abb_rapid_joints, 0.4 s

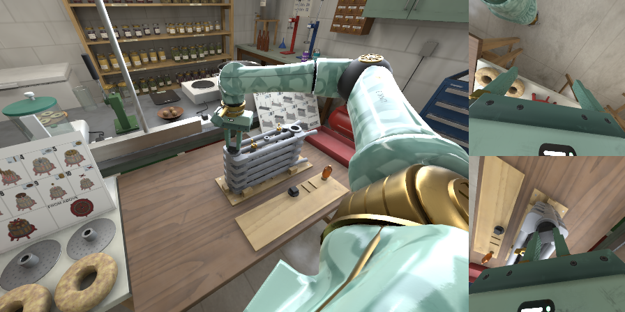R joints 121 67 -117 97 128 -99 121, 479 -412 214, 0 0 -100, 90 44 0, 25. L joints -14 82 46 134 160 -147 101, 299 399 289, -1 -1 -100, -1 100 -1, 110. Torso joints 308. Base. Head -46 40. Camera 137 -61 581, 53 -55 -65, -72 -69 0
T_ROB_R: MoveAbsJ [120.6,67.1,-117.4,97.2,127.9,-98.8,121.4], vmax, fine, tool0;
T_ROB_R: g_MoveTo 25.3;
T_ROB_L: MoveAbsJ [-14.3,81.6,46.2,134.0,160.4,-146.6,101.0], vmax, fine, tool0;
T_ROB_L: g_MoveTo 110.0;
Set_torso [307.9];
Set_base [0.0,0.0,0.0];
Set_head [-46.1,40.4];

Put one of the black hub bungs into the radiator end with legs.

T_ROB_R: MoveAbsJ [122.5,66.6,-120.6,96.9,128.5,-97.1,147.0], vmax, fine, tool0;
T_ROB_R: g_MoveTo 0.5;
T_ROB_L: MoveAbsJ [-14.3,81.5,45.8,134.1,160.0,-146.3,100.8], vmax, fine, tool0;
Set_torso [309.3];
